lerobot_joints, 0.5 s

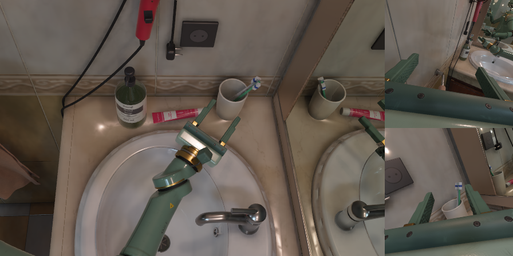R joints -26 48 34 86 -83 -25 -19, 379 -754 181, 77 -61 19, -58 -79 -19, 60. L joints 42 43 -25 132 -113 57 -27, 429 66 338, 37 -92 -16, -93 -36 -7, 110. Torso joints 370. Camera -131 -565 1015, 49 -12 -86, -6 -99 10
{"right_j1.pos": -25.9, "right_j2.pos": 47.8, "right_j3.pos": 34.3, "right_j4.pos": 86.1, "right_j5.pos": -82.7, "right_j6.pos": -24.9, "right_j7.pos": -18.9, "right_grip.pos": 55, "left_j1.pos": 41.9, "left_j2.pos": 42.6, "left_j3.pos": -24.6, "left_j4.pos": 131.9, "left_j5.pos": -112.6, "left_j6.pos": 56.5, "left_j7.pos": -26.6, "left_grip.pos": 100, "t1.pos": 369.8}

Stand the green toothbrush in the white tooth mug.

{"right_j1.pos": -27.5, "right_j2.pos": 46.9, "right_j3.pos": 36.0, "right_j4.pos": 88.3, "right_j5.pos": -81.8, "right_j6.pos": -24.5, "right_j7.pos": -21.1, "right_grip.pos": 55, "left_j1.pos": 41.9, "left_j2.pos": 42.7, "left_j3.pos": -24.5, "left_j4.pos": 131.9, "left_j5.pos": -112.7, "left_j6.pos": 56.5, "left_j7.pos": -26.5, "left_grip.pos": 100, "t1.pos": 369.9}
